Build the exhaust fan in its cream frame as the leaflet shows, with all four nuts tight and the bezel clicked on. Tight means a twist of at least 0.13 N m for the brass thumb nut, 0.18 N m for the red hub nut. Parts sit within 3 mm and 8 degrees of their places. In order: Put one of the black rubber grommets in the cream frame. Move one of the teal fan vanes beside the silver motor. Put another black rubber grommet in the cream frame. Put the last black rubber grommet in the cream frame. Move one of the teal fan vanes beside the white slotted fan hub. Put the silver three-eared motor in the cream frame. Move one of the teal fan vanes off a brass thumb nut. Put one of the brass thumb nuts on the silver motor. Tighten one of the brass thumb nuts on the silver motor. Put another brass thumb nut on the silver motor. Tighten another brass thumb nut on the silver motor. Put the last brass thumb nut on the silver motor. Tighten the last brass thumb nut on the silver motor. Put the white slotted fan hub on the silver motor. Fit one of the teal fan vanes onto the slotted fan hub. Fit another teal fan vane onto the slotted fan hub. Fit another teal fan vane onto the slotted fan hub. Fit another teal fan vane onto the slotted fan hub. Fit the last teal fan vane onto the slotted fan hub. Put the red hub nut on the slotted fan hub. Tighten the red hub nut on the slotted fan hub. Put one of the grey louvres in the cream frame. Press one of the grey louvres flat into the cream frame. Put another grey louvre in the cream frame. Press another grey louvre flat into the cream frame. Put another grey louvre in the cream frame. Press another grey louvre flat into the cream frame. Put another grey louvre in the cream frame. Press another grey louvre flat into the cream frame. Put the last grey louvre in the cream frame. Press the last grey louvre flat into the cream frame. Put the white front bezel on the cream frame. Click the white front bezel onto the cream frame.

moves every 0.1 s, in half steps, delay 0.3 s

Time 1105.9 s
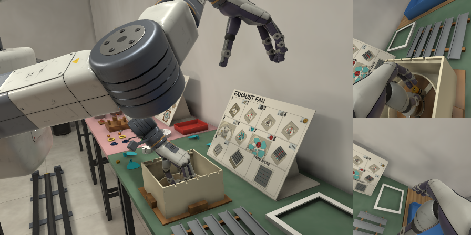C518 R539525422500600500598500519096t515488623i521606624m504606625r487607622l472604602e489516348 L492624465504600504405503530023t515471624i524434626m506435626r490460564l478461557e434561546

L498500494512432499500
L497500497l500500501
hold
hold
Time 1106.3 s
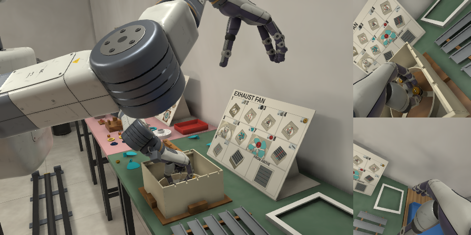C518 R539525422500600500598500519096t515488623i521606624m504606625r487607622l472604602e489516348 L493624465501599511410506456022t515471624i524435625m506435625r490460566l479461559e445574528

Lt500501501i500501500m500501500
Lt500497501i500505500m500505500
Lt500496500
Lt500494500i500505500m500505500
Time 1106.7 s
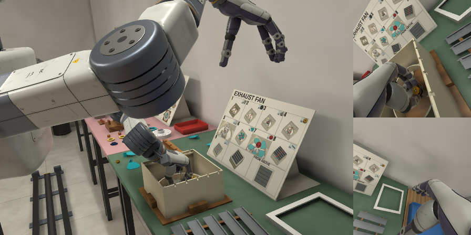C518 R539525422500600500598500519096t515488623i521606624m504606625r487607622l472604602e489516348 L492623465499599514416507446022t515471624i524435625m506435625r490460566l479461559e446576524

Lt500494500i500505500m500505500
Li500501500m500505500
Lt500501500m500503500
Lt500493497i499504498m500502498r500500499
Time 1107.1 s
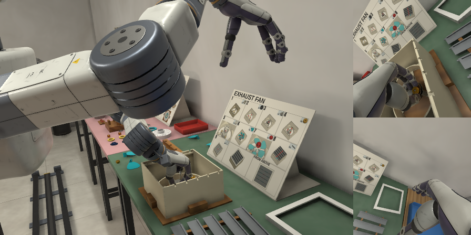C518 R539525421500600500598500519096t515488623i521606624m504606625r487607622l472604602e489517348 L492624465499599515416507446014t515468624i524439626m506440625r490460566l479461559e447576524

Lt501487496i498508498m499505497r500500497l501500497
L500502500498514501500t501487496
L500500500496536499500r500500497e488476540
L499500502492562500500r500500497l501500497
L499500504488586501500t502487496i499507497m500505498r500500497
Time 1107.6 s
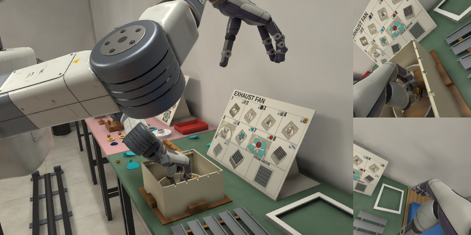C518 R539525422500600500598500519096t515488623i521606624m504606625r487607622l472604602e489517348 L492624465499599515416507446011t515467624i524440625m506442625r490460566l479461559e447576524

L499500504488602503500t501486495i499507497r500500497e443436598
L499500502492606502500t501485495i499508497m500505497r500500497l500500498
L499500502496606501500t500484495
L498500501498608501500t499485495i498509497r499499498l500499498
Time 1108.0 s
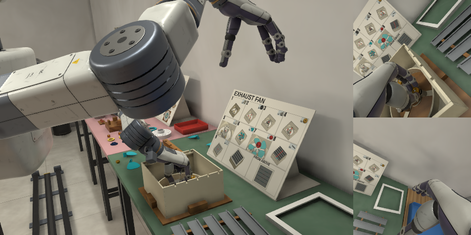C518 R539525421500600500598500519096t515488623i521606624m504606625r487607622l472604602e489517348 L492624465503599510402505480009t516466624i523441626m505443625r491460561l479461555e442570535

L498498501499604498500m500506498e494420533
L498498499502596493500
L498498499506586490500t500487495r500499499l500499499
L498500499507574488500e541414483
